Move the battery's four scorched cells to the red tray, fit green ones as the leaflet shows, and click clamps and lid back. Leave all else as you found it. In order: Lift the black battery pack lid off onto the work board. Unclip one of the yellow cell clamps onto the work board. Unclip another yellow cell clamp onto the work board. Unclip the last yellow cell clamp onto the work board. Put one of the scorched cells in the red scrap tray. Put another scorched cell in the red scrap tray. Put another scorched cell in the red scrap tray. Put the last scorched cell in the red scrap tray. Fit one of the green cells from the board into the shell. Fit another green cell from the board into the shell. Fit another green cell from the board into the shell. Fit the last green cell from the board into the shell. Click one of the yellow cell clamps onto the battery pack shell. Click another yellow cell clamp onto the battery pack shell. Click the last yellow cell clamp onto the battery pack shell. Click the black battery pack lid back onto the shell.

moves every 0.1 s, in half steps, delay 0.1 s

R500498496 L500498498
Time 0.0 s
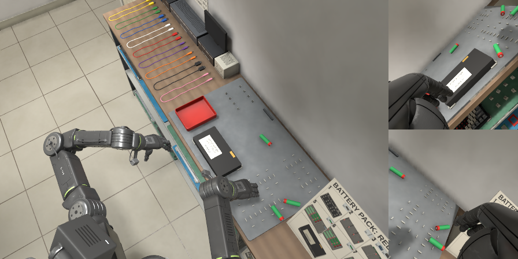C558 R515776353500600500591500542081t513490603i518589604m503589605r489590602l476588586e497738267 L440792403500600500409500458081t513510603i518411604m503410605r489410602l476412586e350775405

B501502500
B505509501
B511519502
B517528503
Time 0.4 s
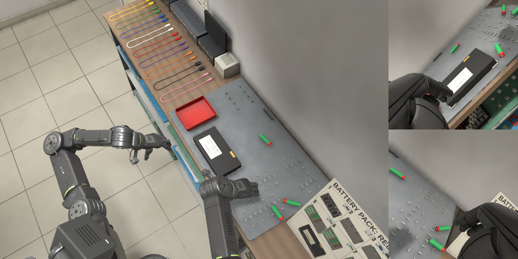C558 R515776355500600500591500542081t513490603i518589604m503589605r489590602l476588586e497738268 L440791404500600500409500458081t513510603i518411604m503410605r489410602l476412586e350775407

R499502508 L498504506 B522537504
B527544504
B530550505
B533555506
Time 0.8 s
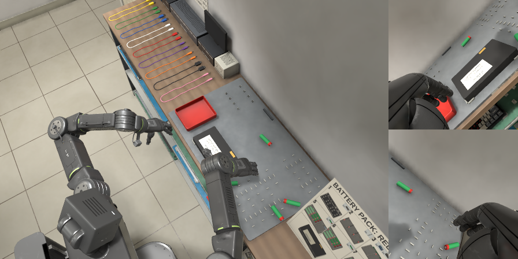C558 R516776376500600500590500543081t513490603i518589604m503589605r489590602l476588586e499738286 L441792424500600500410500457081t513510603i518411604m503410605r489410602l476412586e350775423

B535559506
B536561506
B536561506
B535560506
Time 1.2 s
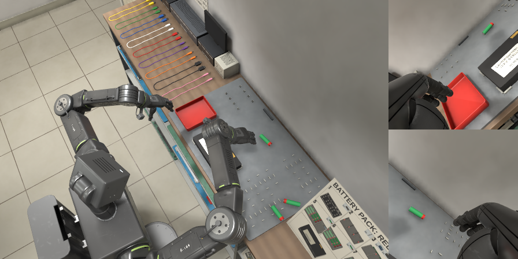C558 R517777406500600500589500545081t513490603i518589604m503589605r489590602l476588586e501738315 L441792453500600500411500455081t513510603i518411604m503410605r489410602l476412586e350775449

B533557506
B531552505
B528546504
B523539504
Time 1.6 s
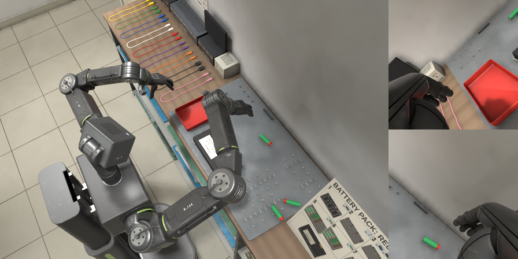C558 R517776435500600499589500546081t513490603i518589604m503589605r489590602l476588586e503738344 L441792481500600500411500454081t513510603i518411604m503410605r489410602l476412586e350775476

B518531503
B513522502
B508513501
hold
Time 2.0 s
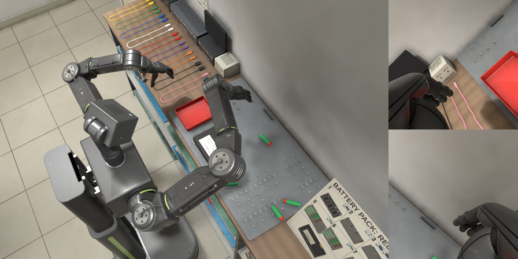C558 R517776449500600499588500547081t513490603i518589604m503589605r489590602l476588586e504737360 L440792495500600500412500453081t513510603i518411604m503410605r489410602l476412586e350775491

hold
hold
hold
hold
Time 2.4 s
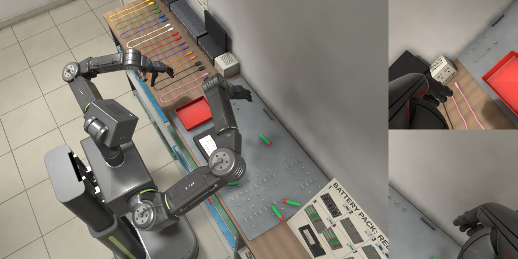C558 R518776449500600500588500547081t513490603i518589604m503589605r489590602l476588586e504738362 L441792494500600500412500453081t513510603i518411604m503410605r489410602l476412586e350775493

hold
hold
hold
hold
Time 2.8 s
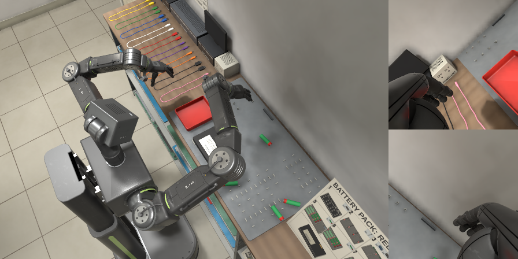C558 R518776450500600500588500547081t513490603i518589604m503589605r489590602l476588586e504738362 L441792495500600500412500453081t513510603i518411604m503410605r489410602l476412586e350775492

hold
hold
R500492498e500494502 L500490498e500492500
R500476496e500480502 L500476496e500478500
R500458496e500462502 L500458496e502460502
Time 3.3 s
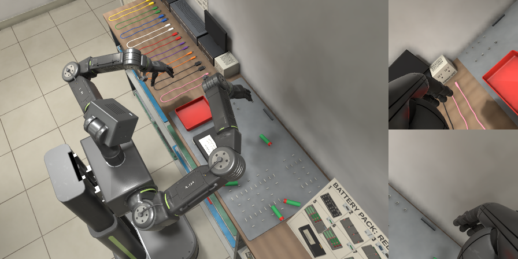C558 R518776450500600500588500547081t513490603i518589604m503589605r489590602l476588586e504737362 L441792495500600500412500453081t513510603i518411604m503410605r489410602l476412586e350775492

R498440496e498446502 L498440496e502446502
R498430496e496438502 L498430496e504440504
R498432496e496440502 L498432498e504440502
R500438498e498444502 L500438498e504444502
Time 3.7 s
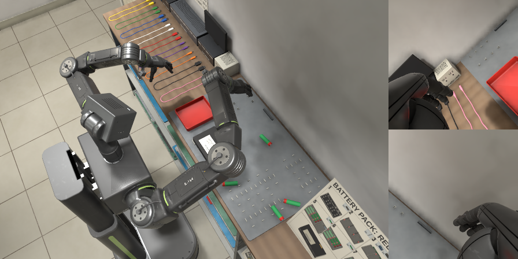C558 R518767449500600500588500547081t513490603i518589604m503589605r489590602l476588586e504730362 L440783495500600500412500453081t513510603i518411604m503410605r489410602l476412586e350768493

R500442498e500446502 L500440498e502444502
R500440498e500444502 L500440498e502442502
R500444496e500444502 L500442498e500442500
R498454496e502448502 L500454496e496444498
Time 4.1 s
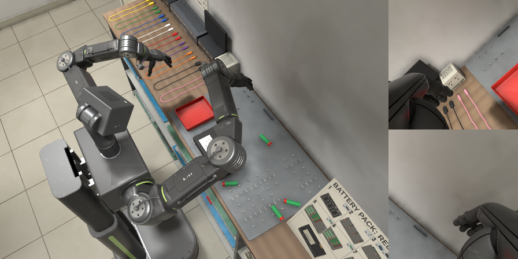C558 R518758450500600500588500547081t513490603i518589604m503589605r489590602l476588586e504721362 L441774495500600500412500453081t513510603i518411604m503410605r489410602l476412586e351759493

Le498460498
R500486496 L498486496
hold
hold
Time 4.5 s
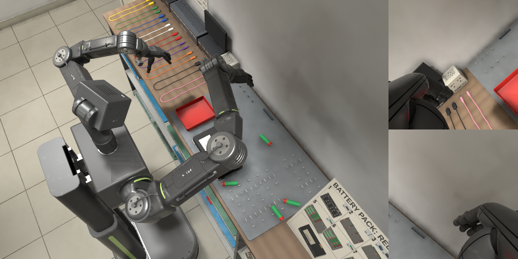C558 R518754449500600500588500547081t513490603i518589604m503589605r489590602l476588586e504715362 L441769495500600500412500453081t513510603i518411604m503410605r489410602l476412586e350752492

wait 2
Lm500501500
Li498500500m500513500r500507501l500501501
Li497500500m500540488r500532497l501517506
Li496500500m501547471r501553476l505544499
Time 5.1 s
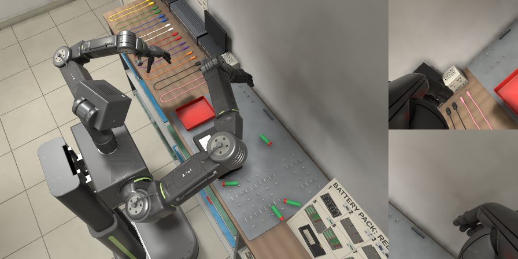C558 R518753449500600500588500547081t513490603i518589604m503589605r489590602l476588586e504715362 L440769495500600500412500453081t513510603i517411604m503413605r489411602l476412586e350752492

Li497500500m502537460r502548460l506553476
Li498500500m502517468r502525458l504537460
Lr501505474
Lr500500492l500500484
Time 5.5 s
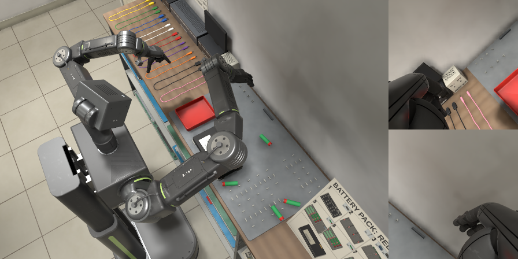C558 R518753449500600500588500547081t513490603i518589604m503589605r489590602l476588586e504715362 L440769495500600500412500453061t513510603i513411604m505462568r491467567l482467568e350752492

Lr500500496l500499495
Rm500499500 Lm500500499r500500498
Ri498500500m500487500r500493501l500499501
Ri497500500m500460488r500468497l501483506
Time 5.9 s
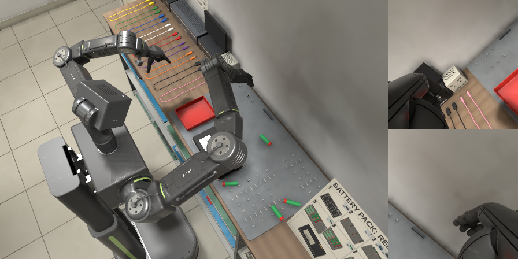C558 R518753449500600500588500547081t513490603i518589604m503589605r489590602l476588586e504715362 L440769495500600500412500453061t513511603i513411604m505463563r492466556l482467551e350752492

Ri496500500m501453471r501447476l505456499
Ri497500500m502463460r502453458l506447476
Ri498500500m502483468r502475460l504463460
Rr500495476l501487465
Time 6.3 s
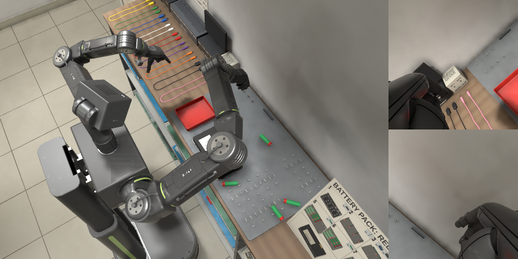C558 R518753449500600500588500547062t513490603i514589604m505539573r491535573l482537577e504715362 L440769495500600500412500453061t513511603i513411604m505463562r492466556l482467551e350752492

Rr500499493l500499484
Rm500500498r500500495l501500495
R498500498m500500499r501500498l501500498
R494504496502500506500
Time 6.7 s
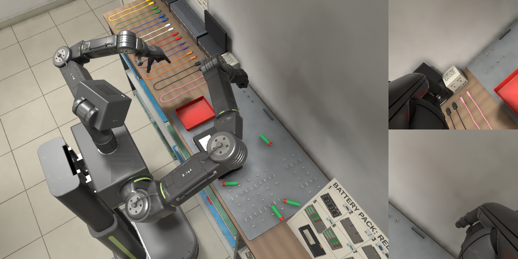C558 R518753449500600500588500547061t513489603i513589604m505537563r491533557l482532551e504715362 L440769495500600500412500453061t513511603i513411604m505463562r492466556l482467551e350752492

R484514497507502517500r500500499e506504494
R474526496513506533500e511508487
R460538495518510551500e516512479
R445546494523516568500e522518470
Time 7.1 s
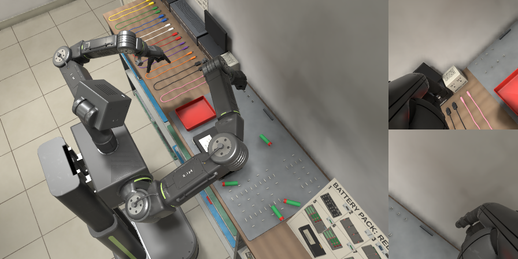C558 R515756450490599504589507546061t513489603i513589604m505537562r492534556l482533550e505715361 L440769495500600500412500453061t513511603i513411604m505463562r492466556l482467551e350752492

R429546493529522586500e525522460
R419538490532532602500e528528452
R413522491533546620500e532536443
R417504490532560636500e533542435
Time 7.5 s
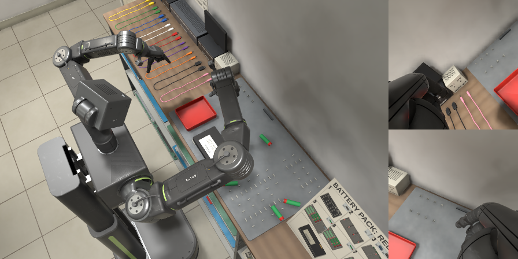C558 R503763450450584522583540539061t513489603i513589604m505537562r492534556l482533550e508718356 L440769495500600500412500453061t513511603i513411604m505463562r492466556l482467551e350752492

R431482491528574652500e533546429
R457464491523586665500e530550421
R495452490515598675500e528556414
R539454487506610684500e523560408
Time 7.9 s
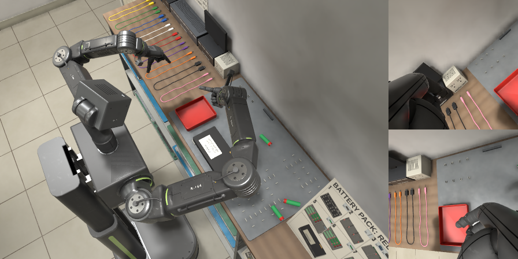C558 R491758451422522558542588523061t513489603i513589604m505537562r492534556l482533550e513724345 L440769495500600500412500453061t513511603i513411604m505463562r492466556l482467551e350752492

R583470478495618693500e517560406
R620500463485624698500e511560405
R646540443475626700500e505560403
R652588420467628699500e499558404
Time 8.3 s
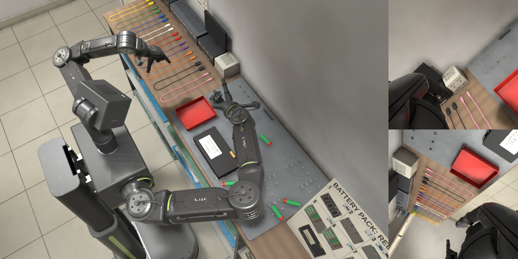C558 R505752449481468593458588522061t513489603i513589604m505537562r492534556l482533550e516732331 L440769495500600500412500453061t513511603i513411604m505463562r492466556l482467551e350752492

R640632395461626696500
R611666373456622690500
R571686354452616680500e479542411
R526690344449608670500e478538419
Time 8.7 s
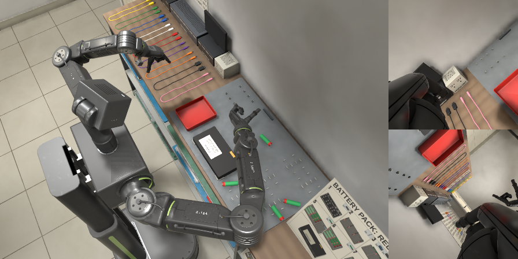C558 R529773433560513579421523556061t513489603i513589604m505537562r492534556l482533550e515741316 L441769495500600500412500453061t513511603i513411604m505463562r492466556l482467551e349751492

R484684341448598656500e474534428 L500498498e506502504
R450662347447588642500e475524438
R427638359449576626500
R414608376454564610500
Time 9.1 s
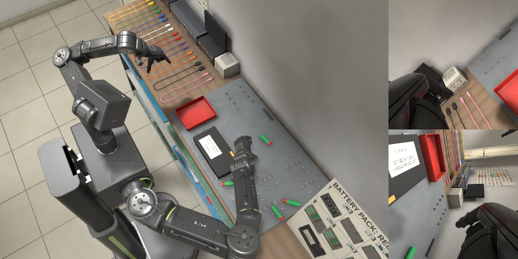C558 R528803408550580533458488590061t513489603i513589604m505537562r492534556l482533550e511747304 L441769495500600500412500453061t513511603i513411604m505463562r492466556l482467551e350752492

R414580396459552591500
R424556418465540573500
R441534442474528552500
R463518465484518531500
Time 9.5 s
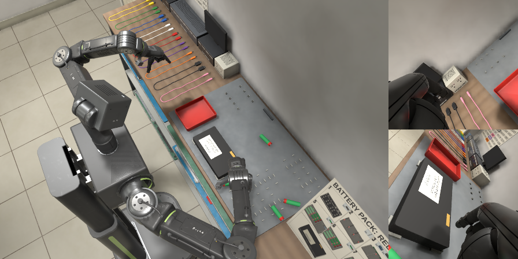C558 R514817391510599505490496599061t513489603i513589604m505537562r492534556l482533550e508749296 L441769495500600500412500453061t513511603i513411604m505463562r492466556l482467551e350752492

hold
R491502493
R496500496498500502500
R498500498
